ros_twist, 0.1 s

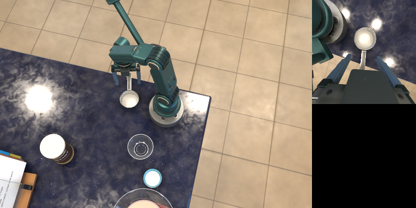R 88 -164 96, 7 12 -99, 88 -47 0, 80. Camera 250 354 1237, -17 -31 -94, -86 51 -1

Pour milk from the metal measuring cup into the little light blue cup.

twist: {linear: {x: -0.006, y: -0.010, z: 0.058}, angular: {x: 0.00, y: 0.00, z: 0.00}}
gripper: {position: 0.080}
